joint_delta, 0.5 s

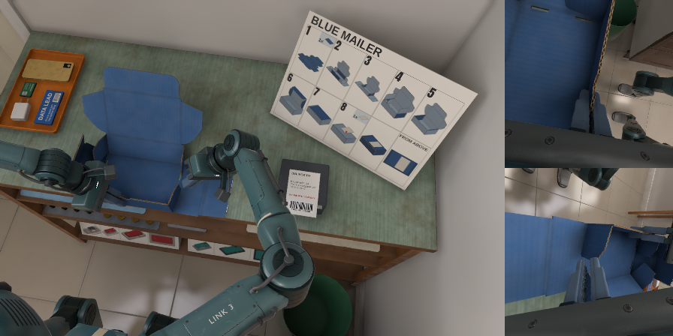R joints 72 47 -91 75 122 -71 -11, 481 -192 72, -21 59 -78, -39 68 62, 7. L joints 90 18 -122 98 -92 33 -9, 414 -27 32, 4 -42 -91, -100 -3 -2, 3. Torso joints 417. Base. Camera 156 -402 984, 40 7 -92, 19 -98 1

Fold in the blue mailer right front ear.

R572470463524424461436503 L503502502502505502497497 T497 B500500500
